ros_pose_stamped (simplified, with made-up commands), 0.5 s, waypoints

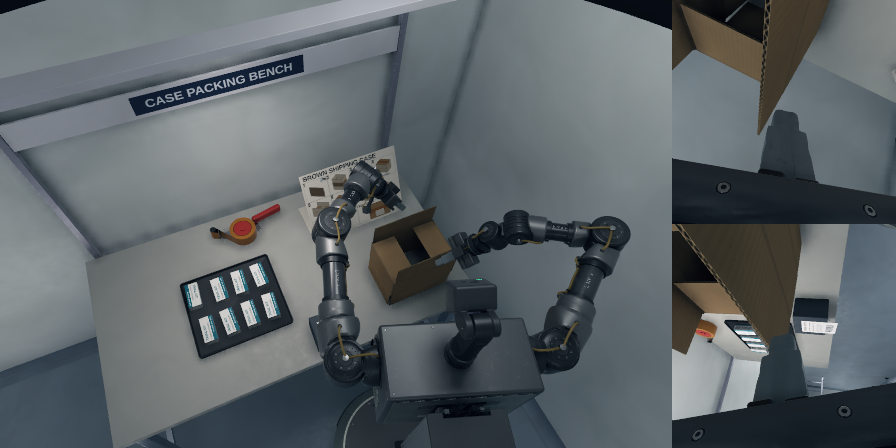R 452 -96 308, 2 65 -76, -90 -32 -29, 0. L 685 0 308, -2 -65 -76, 90 31 -29, 0. Base. Camera -265 320 1649, 55 -5 -83, -6 -100 2
right_pose: {position: {x: 0.4516, y: -0.0959, z: 0.3080}, orientation: {x: -0.792, y: 0.503, z: 0.178, w: 0.296}}
right_gripper: {position: 0.0000}
left_pose: {position: {x: 0.6846, y: -0.0002, z: 0.3080}, orientation: {x: 0.506, y: 0.791, z: -0.296, w: 0.177}}
left_gripper: {position: 0.0000}
base: {forward: 0.0000, left: 0.0000, turn_left: 0.000}

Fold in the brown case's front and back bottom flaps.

right_pose: {position: {x: 0.4831, y: -0.0792, z: 0.2741}, orientation: {x: -0.790, y: 0.503, z: 0.183, w: 0.299}}
right_gripper: {position: 0.0002}
left_pose: {position: {x: 0.6540, y: -0.0134, z: 0.2731}, orientation: {x: 0.503, y: 0.790, z: -0.301, w: 0.182}}
base: {forward: -0.0002, left: 0.0000, turn_left: 0.000}
